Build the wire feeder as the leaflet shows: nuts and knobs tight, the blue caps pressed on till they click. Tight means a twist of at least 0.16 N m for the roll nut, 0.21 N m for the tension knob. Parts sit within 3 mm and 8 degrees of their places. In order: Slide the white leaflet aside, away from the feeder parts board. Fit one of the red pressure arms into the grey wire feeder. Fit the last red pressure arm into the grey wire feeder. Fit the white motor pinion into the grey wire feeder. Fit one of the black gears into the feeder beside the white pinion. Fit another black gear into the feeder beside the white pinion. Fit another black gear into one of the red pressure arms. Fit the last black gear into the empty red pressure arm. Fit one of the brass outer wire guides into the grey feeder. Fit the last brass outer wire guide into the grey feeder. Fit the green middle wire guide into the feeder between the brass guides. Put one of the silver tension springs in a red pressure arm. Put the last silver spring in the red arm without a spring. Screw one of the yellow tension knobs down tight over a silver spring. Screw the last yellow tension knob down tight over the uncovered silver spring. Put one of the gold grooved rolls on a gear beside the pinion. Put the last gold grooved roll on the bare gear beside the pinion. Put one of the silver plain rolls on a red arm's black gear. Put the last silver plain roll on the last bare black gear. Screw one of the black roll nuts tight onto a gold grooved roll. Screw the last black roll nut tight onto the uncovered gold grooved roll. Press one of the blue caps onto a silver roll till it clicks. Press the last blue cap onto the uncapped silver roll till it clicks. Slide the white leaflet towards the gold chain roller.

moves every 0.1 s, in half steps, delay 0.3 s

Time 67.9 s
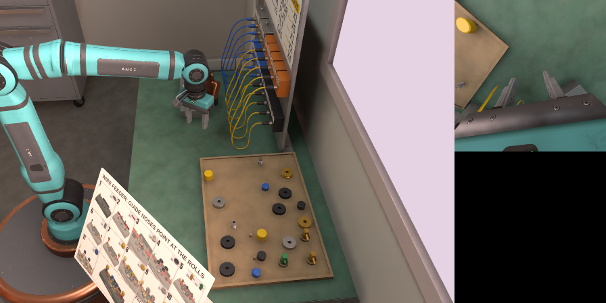C546 R480729507500600501413500549053

R526504368498510501500
R525502369497510499500
R526502370497510499500
R525502371499510498500
R525504369499510498500
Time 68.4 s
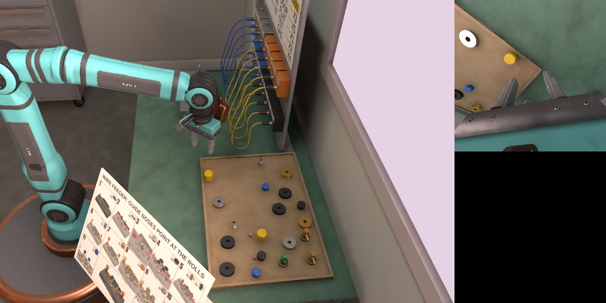C546 R486730479500600501417499555053

R526504369497510500500
R527502369497510500500
R526502371498510501500
R525502369498510501500
R525502370497510500500
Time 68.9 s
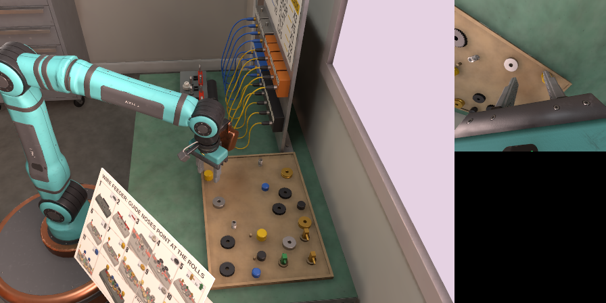C546 R492731450500600501421500561053

R526502370497510500500
R526502370499508499500
R526504371499508499500
R525504369497508500500
R524506375497508500500
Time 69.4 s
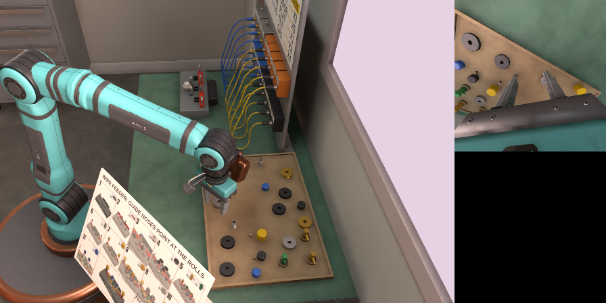C546 R498732421500600501426500567053

R521514387
R518522405500504500500
R512528436
R508530463
R503520486
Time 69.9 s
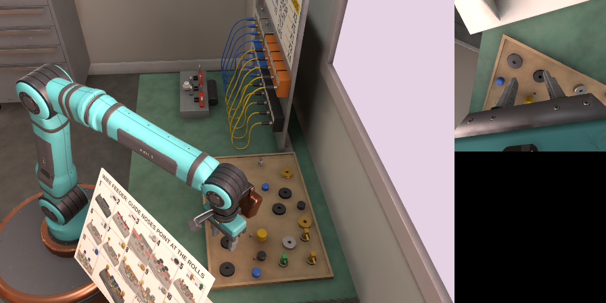C546 R503733394500600500430500571053

hold
hold
hold
hold
hold
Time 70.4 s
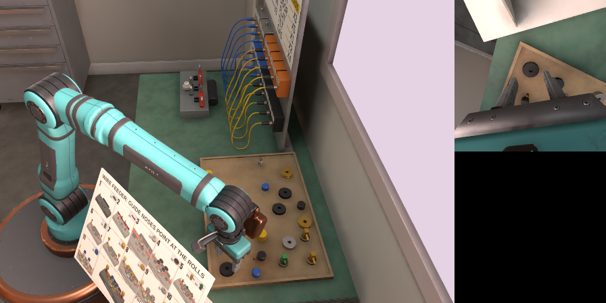C546 R506739385500600501431499572053

R496496502
R496496504
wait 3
R497518500
R499536501
R499552501
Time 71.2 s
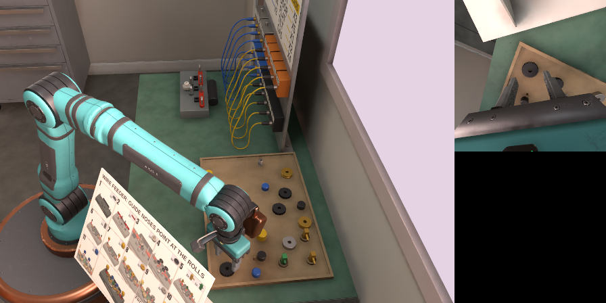C546 R505739385500600500431500572053

R499552501
R499542501
R496530502
R499514501499500499500
hold
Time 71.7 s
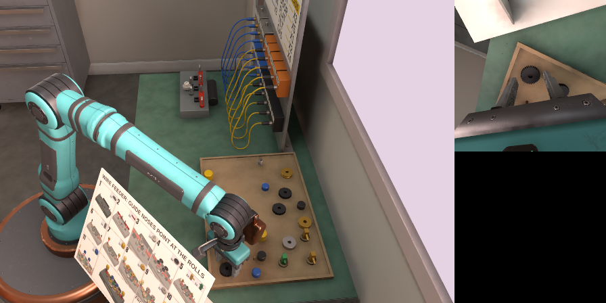C546 R506748385500600500431500572053

hold
hold
R497498500500500500460
R497498500500500500460
R497498500500500500460
R497496500500500500490
